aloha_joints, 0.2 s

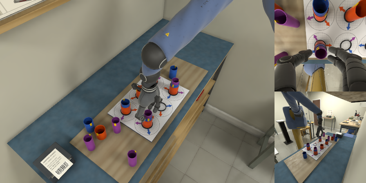R joints -5 121 -19 126 -53 11 -98, 465 -627 119, -1 -1 -100, -73 -68 2, 50, tips 0 -37 177, 15 35 179, -15 35 178. Torso joints 705. Camera 583 -109 887, -9 -65 -76, -99 13 0
[-0.092, 2.118, -0.340, 2.191, -0.929, 0.199, -1.703, 0.33, 0.000, -0.037, 0.177, 0.015, 0.035, 0.179, -0.015, 0.035, 0.178, 0.705]

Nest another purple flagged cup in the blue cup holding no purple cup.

[-0.080, 2.126, -0.341, 2.193, -0.933, 0.211, -1.703, 0.33, 0.000, -0.037, 0.177, 0.015, 0.036, 0.178, -0.015, 0.035, 0.178, 0.705]
